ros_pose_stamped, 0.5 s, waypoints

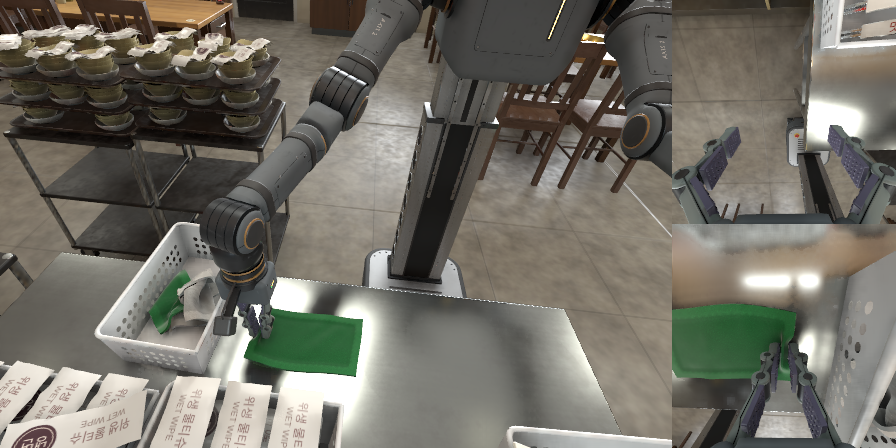R 593 -425 20, 0 7 -100, -7 -99 -7, 11. L 640 217 168, 0 0 -100, 0 -100 0, 106. Camera 932 -289 570, -75 -4 -66, -10 99 6
right_pose: {position: {x: 0.5927, y: -0.4251, z: 0.0204}, orientation: {x: -0.999, y: 0.034, z: -0.001, w: 0.037}}
right_gripper: {position: 0.0109}
left_pose: {position: {x: 0.6404, y: 0.2166, z: 0.1681}, orientation: {x: -1.000, y: 0.000, z: 0.001, w: 0.001}}
left_gripper: {position: 0.1060}

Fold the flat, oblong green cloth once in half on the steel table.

right_pose: {position: {x: 0.5919, y: -0.4200, z: 0.0172}, orientation: {x: -0.999, y: 0.035, z: 0.000, w: 0.036}}
right_gripper: {position: 0.0003}
left_pose: {position: {x: 0.6410, y: 0.2159, z: 0.1679}, orientation: {x: -1.000, y: 0.000, z: 0.000, w: 0.001}}
